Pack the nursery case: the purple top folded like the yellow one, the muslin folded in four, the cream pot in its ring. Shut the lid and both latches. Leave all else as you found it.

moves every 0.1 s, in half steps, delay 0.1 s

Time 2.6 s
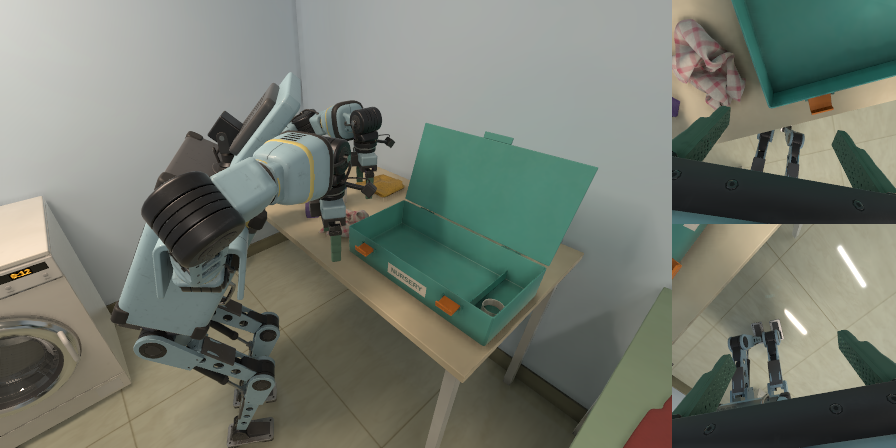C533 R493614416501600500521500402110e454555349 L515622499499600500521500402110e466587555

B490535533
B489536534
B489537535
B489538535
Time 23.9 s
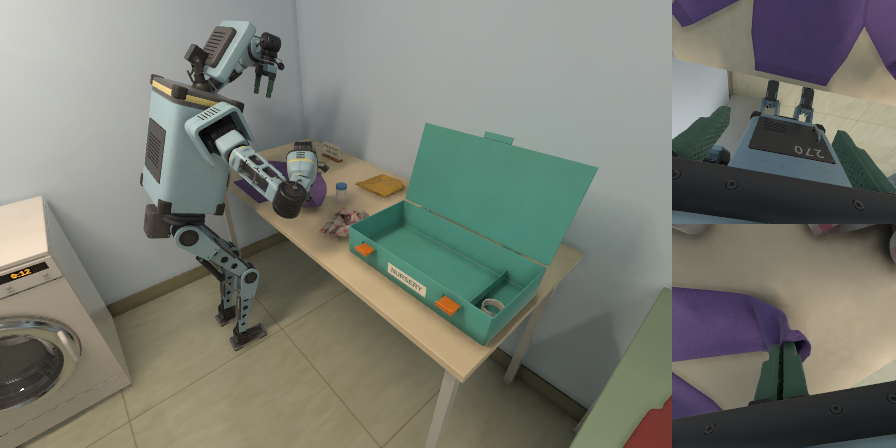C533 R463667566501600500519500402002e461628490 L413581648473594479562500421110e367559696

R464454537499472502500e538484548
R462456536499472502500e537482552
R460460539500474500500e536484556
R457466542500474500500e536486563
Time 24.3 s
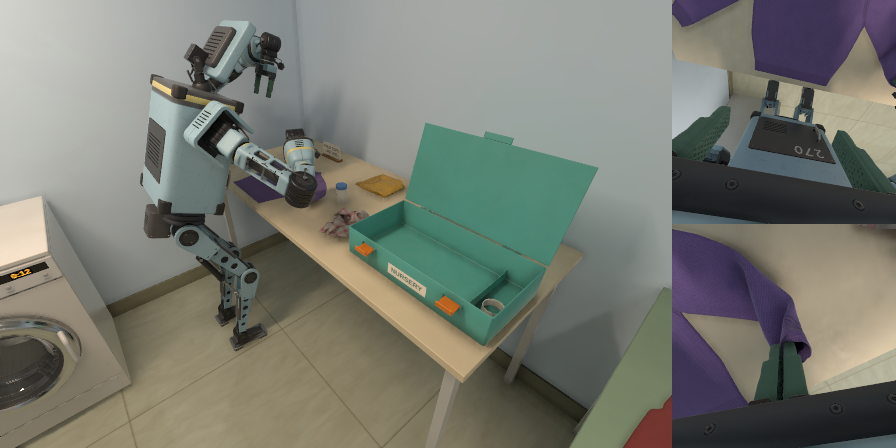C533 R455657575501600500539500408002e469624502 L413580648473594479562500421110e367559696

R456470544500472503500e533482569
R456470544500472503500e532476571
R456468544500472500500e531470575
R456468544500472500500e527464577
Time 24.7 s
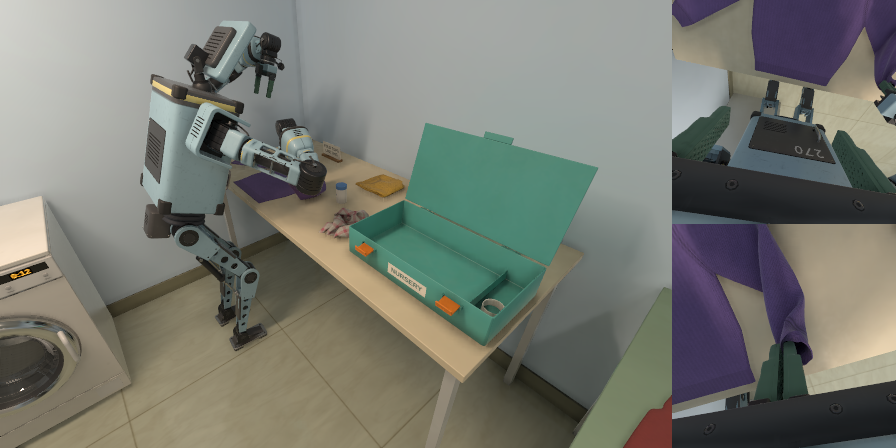C533 R444650586501600500560499420002e476619518 L413580648473594479562500421110e367559696

R454470543502474501500e523458576
R454474543502474501500e518454575
R456490544500474500500e512458573
R456506547499474502500e506462570
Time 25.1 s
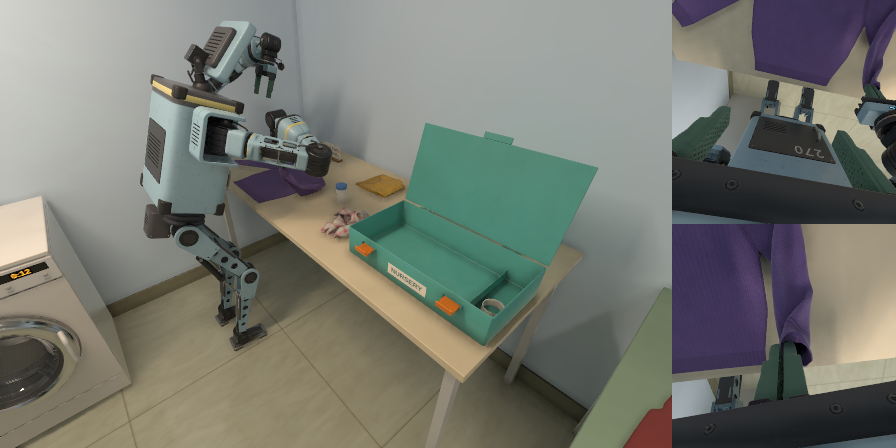C533 R435646594501600500573499432002e481610535 L413580648473594479562500421110e367559696

R456516544499474502500e501474568
R457518542502474501500e493494567
R456516544502474501500
R456516544502474501500
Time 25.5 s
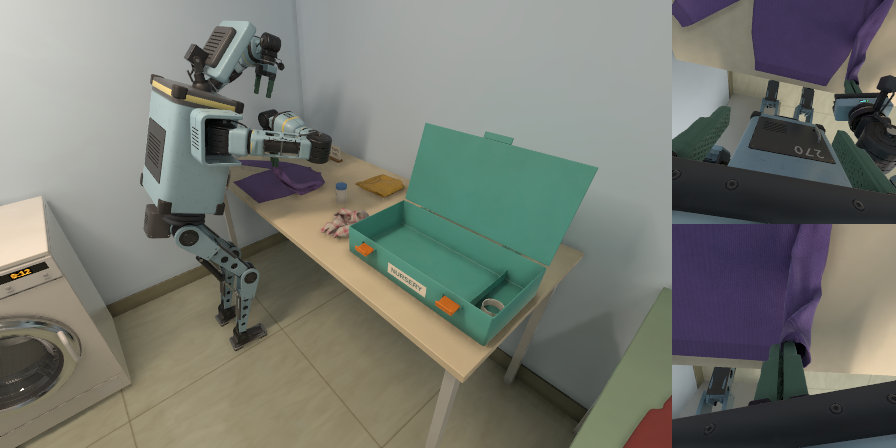C533 R425649604500600500585500447002e479608551 L413581648473594479562500421110e367559696

R456516544500474500500
R456520544500474500500
R458532541500474500500
R461544538502474501500
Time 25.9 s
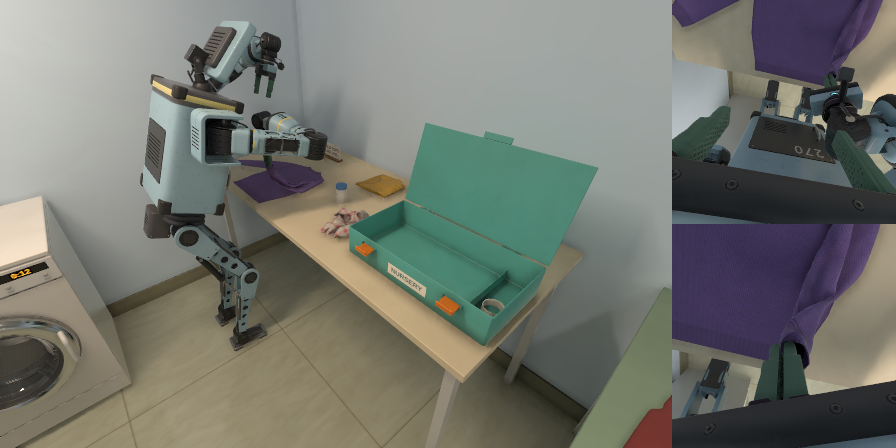C533 R414656615500600499595499468002e474611565 L413580648473594479562500421110e367559696

R461550538502476501500
R461552538503476500500
R462550539501476498500
R462550539500476500500
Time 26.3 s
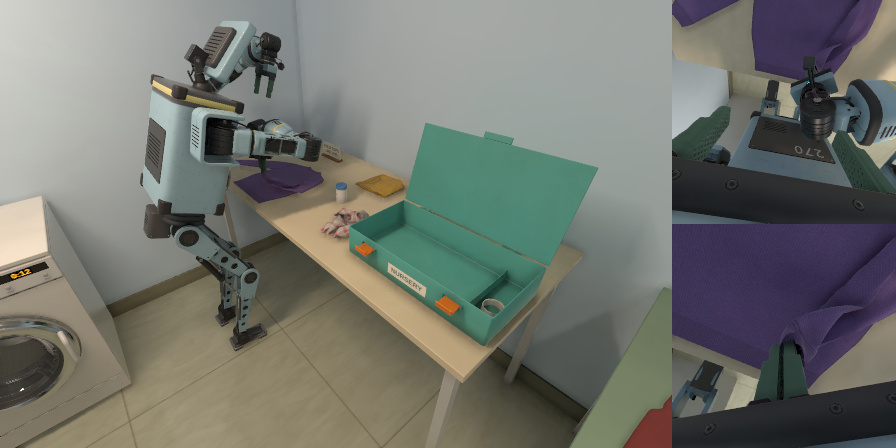C533 R407666622501600500599499483002e467617575 L413580648473594479562500421110e367559696

R468550533502480501500
R473550527502484501500e475518524
R474552525500486500500e474516522
R477548525500488500500e475518521
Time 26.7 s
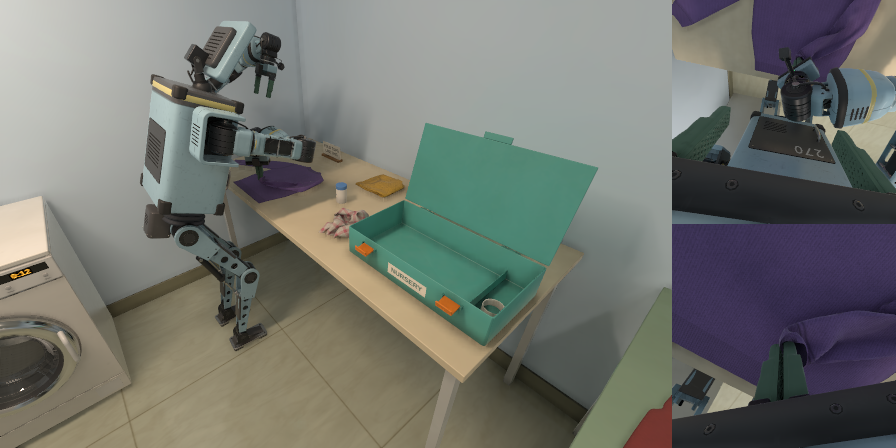C533 R401677629501600500600499497002e461622581 L413580648473594479562500421110e367559696

R486530514
R496508505502498501500
hold
hold
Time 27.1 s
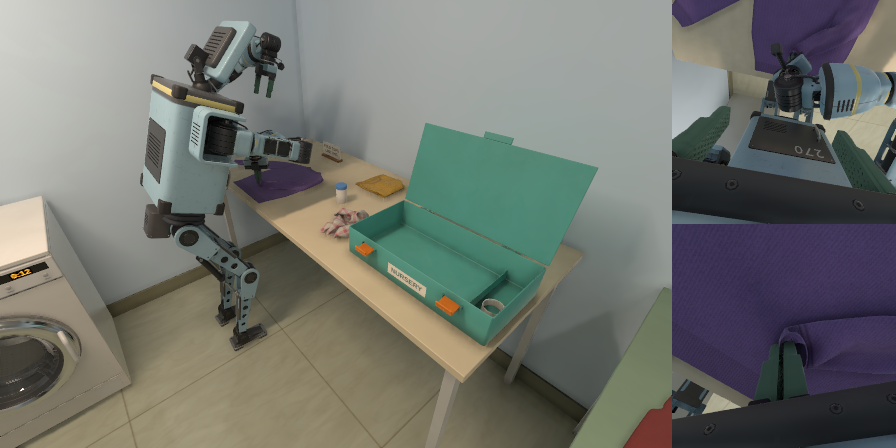C533 R399681631500600500600500500002e459623583 L413580648473594479562500421110e367559696

hold
R487504503
R476506504
R480504502
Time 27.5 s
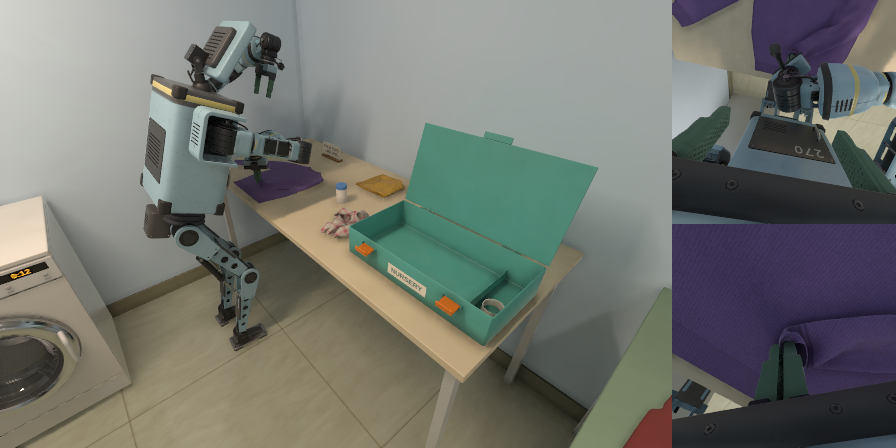C533 R396682631500600500600500500002e457624584 L413580648473594479562500421110e367559696

hold
hold
hold
hold
R500500500500500500524
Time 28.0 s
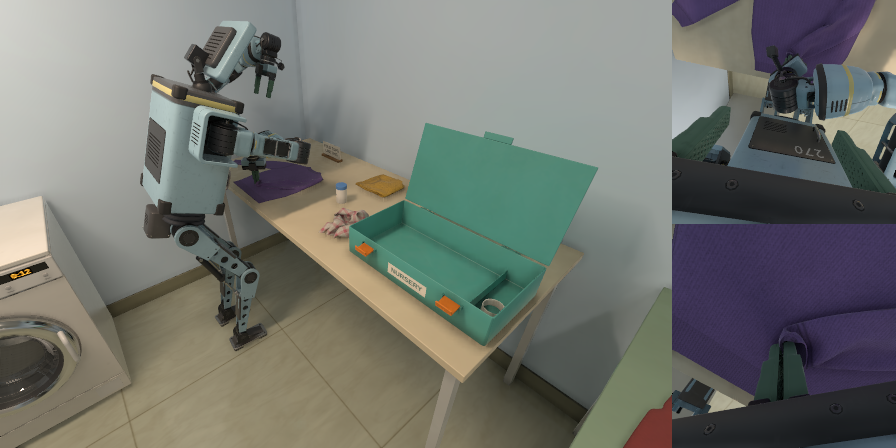C533 R395682631500600500600500500002e457624585 L413580648473594479562500421110e367559696

hold
hold
hold
hold
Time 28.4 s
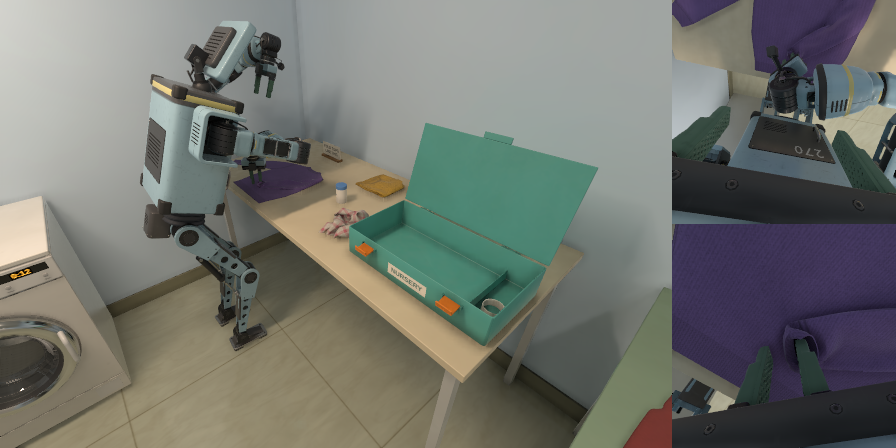C533 R395682631500600500600500500026e457624585 L413580648473594479562500421110e367559696

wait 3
R492490504
R482478506
R479472506
R483472504
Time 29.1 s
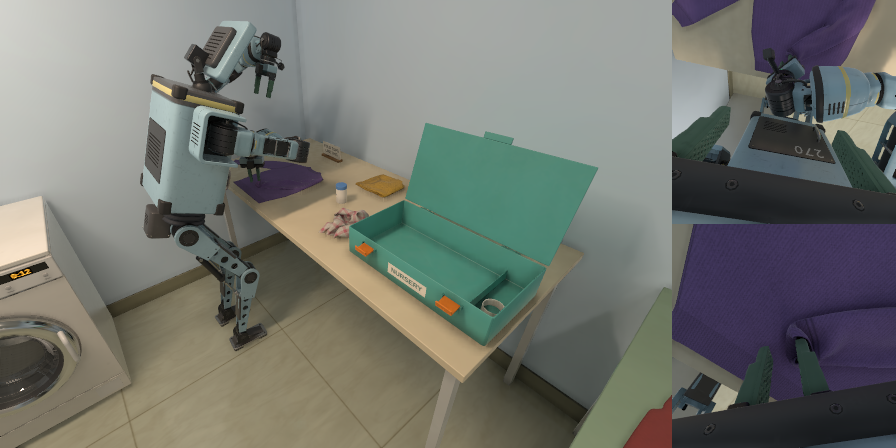C533 R392677632500600500600500500026e455623587 L412580648473594479562500421110e367559696

R489468504500502500500
R496462502500504500500
R500458500500506500500
R498460499500506500500
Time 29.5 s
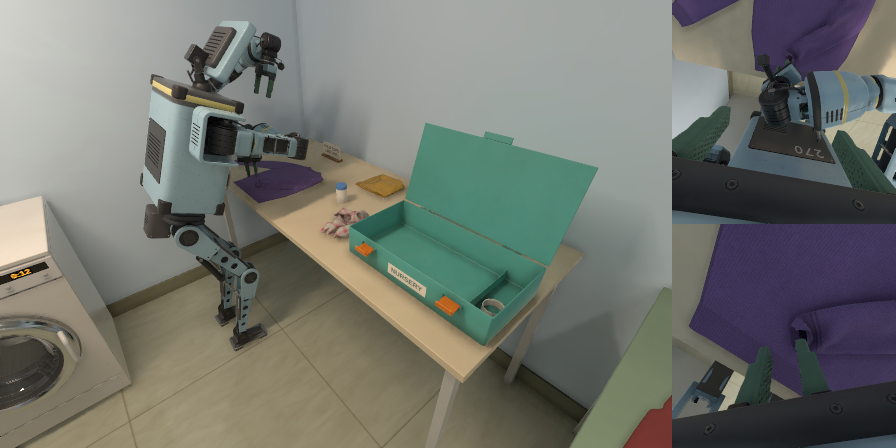C533 R391670633500600500600500497026e455620589 L413580648473594479562500421110e367559696

R500460500500506500500
R500462500498506499500
R500476500
hold
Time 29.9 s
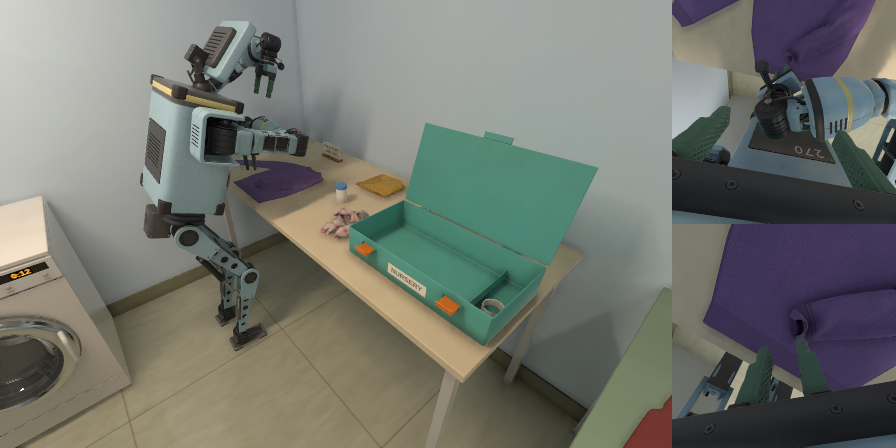C533 R391662633500600500600500493026e455617591 L413580648473594479562500421110e367559696

hold
hold
R536490488500512500518
R573480478500524500500
R588476472502530501500e562482435
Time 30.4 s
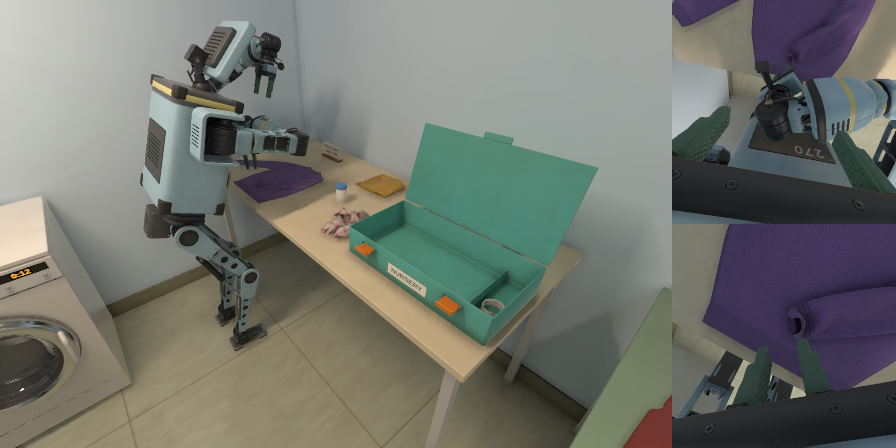C533 R396661631501600500599499487043e460616585 L412580648473594479562500421110e367559696

R587476471500530500500
R586476472500528500500
R584476474499528502500e548468430
R587476474499530502500e546452429
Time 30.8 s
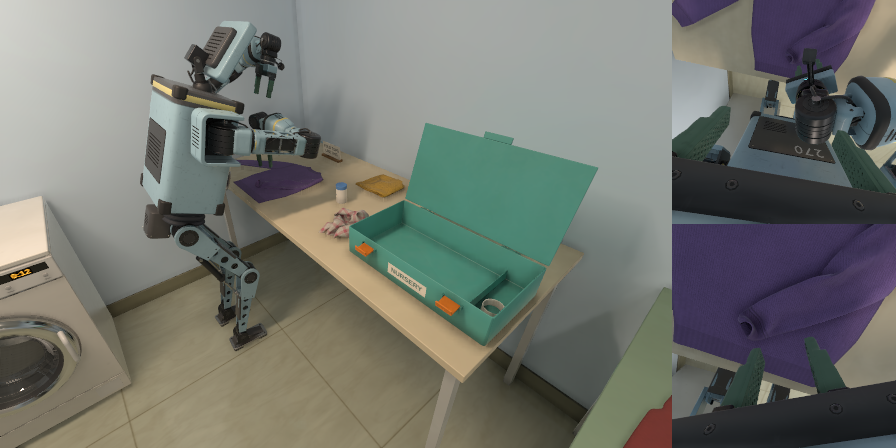C533 R415655625500600500594500465044e472611570 L412580648473594479562500421110e367559696

R587476474498530499500e539462428
R586476472498528499500e530478429
R586476472500528500500e525482430
R586476472500528500500e519482430
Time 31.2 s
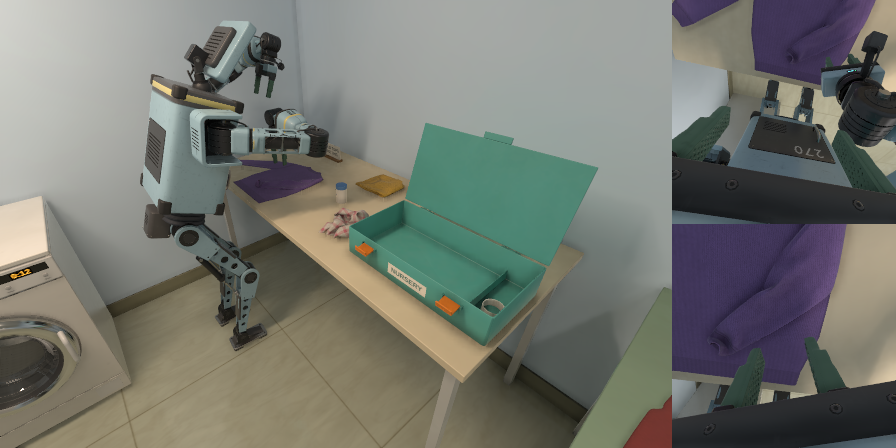C533 R434650618500600500584500445044e479604554 L413581648473594479562500421110e367559696

R580478476500528500500
R548486486
R515498494498506499500
R500500500
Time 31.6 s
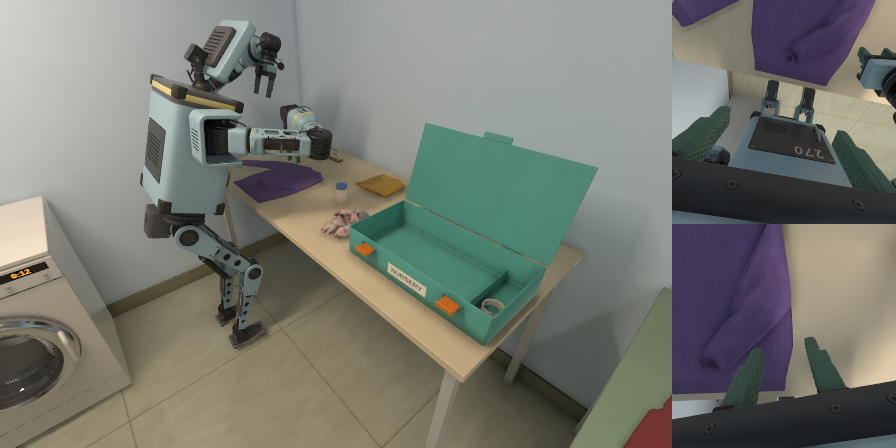C533 R448646614499600501574501433044e481602545 L413581648473594479562500421110e367559696

R499500502
hold
B499496500
B498489500
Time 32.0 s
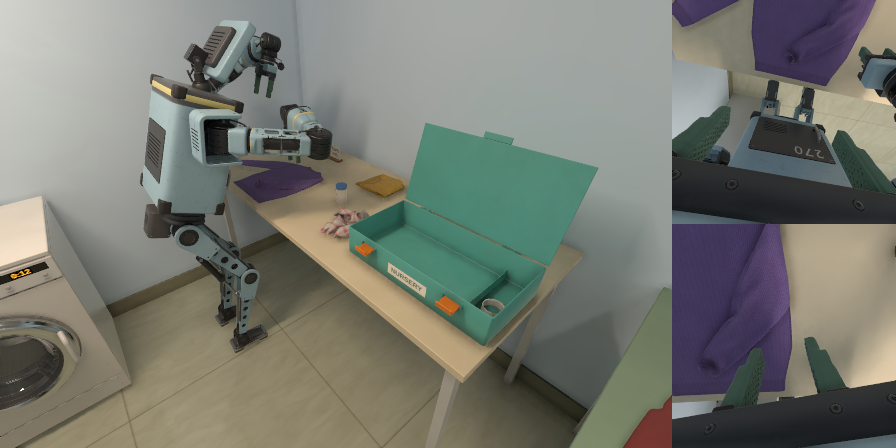C533 R448646614500600500574500432044e481602545 L413580648473594479562500421110e367559695

B496482500
B495476500
B494472500
B494469500
